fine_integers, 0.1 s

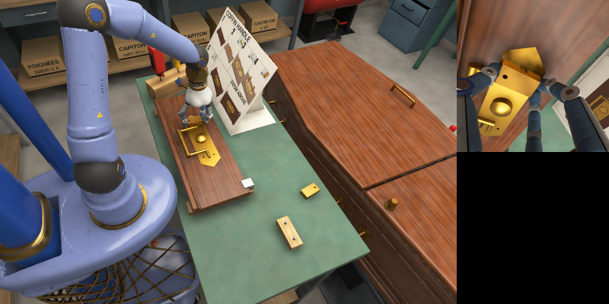R 386 232 67, 0 0 -100, 100 0 0, 39, tips 0 -57 148, 8 9 148, -9 9 148. Base. Camera 187 -467 809, 25 56 -79, 92 -38 2
38570,23217,6695,22264,22156,-62,3851,0,-5665,14831,843,892,14779,-922,895,14770,0,0,0

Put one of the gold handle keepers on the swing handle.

38573,23233,6170,22260,22158,-71,2392,0,-2511,14428,31,-1082,13855,-78,-1073,13828,1,-1,0
